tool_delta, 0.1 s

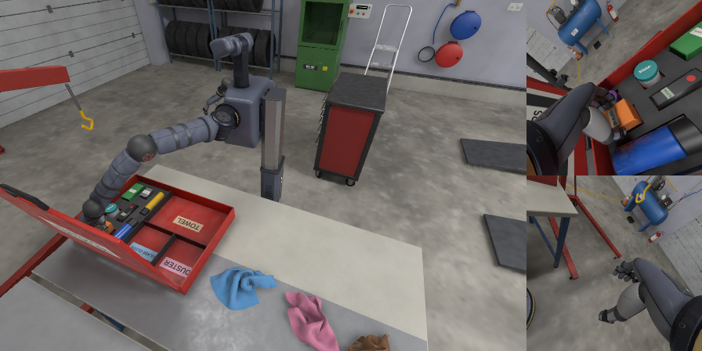R -322 799 1486, 0 100 0, -99 0 -12, 79, tips 15 -1 124, 21 94 126, 4 94 125, -13 95 122, -27 93 108. L -714 904 655, 0 100 0, 91 0 -40, 45, tips 15 -16 124, 21 -75 125, 4 -76 125, -13 -76 122, -28 -72 109. Base. Camera 982, 1 67 74, 100 -1 0

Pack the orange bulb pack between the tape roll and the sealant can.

R500500501500500500501t500500500i500500500m500500500r500500500l500502499 L501500501500500500485t501482497i499511498m500505499r500503499l500500500 B500500500
